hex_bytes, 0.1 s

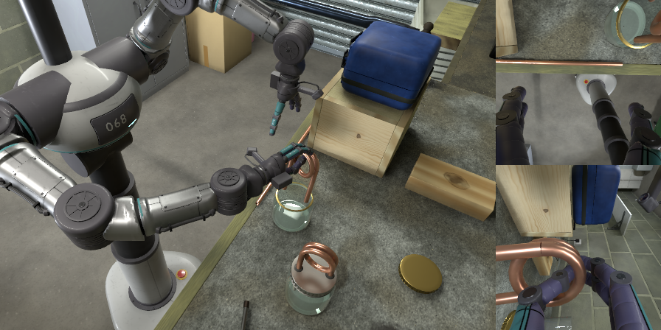R 120 465 478, 82 2 57, -4 -100 8, 0, tips 0 -6 95, 8 4 97, -8 4 97. L 88 468 586, 0 100 0, -55 0 -84, 83, tips 0 50 96, 8 -49 97, -8 -49 97. Camera 652, 2 72 69, 100 -2 0

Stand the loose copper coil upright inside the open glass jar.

7FD7E2801800800800FFF800800800800800800800800800800800800800800800000800800800800800800800800800
